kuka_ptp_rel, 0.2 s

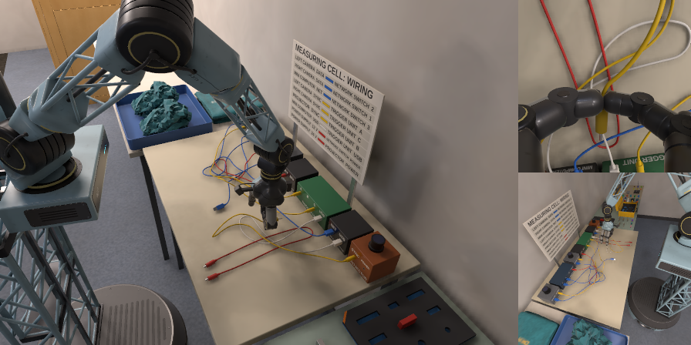R joints 36 48 37 115 -49 37 -53, 626 -72 90, -6 0 -100, 5 100 0, 0, tips 0 -13 158, 30 95 176, 0 8 161, -30 95 176. Torso joints 606. Base. Camera 413 -843 909, 19 76 -62, 97 -23 1

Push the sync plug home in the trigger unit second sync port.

PTP_REL {A1 -3.00, A2 2.20, A3 1.29, A4 -3.79, A5 0.38, A6 2.85, A7 -2.86}
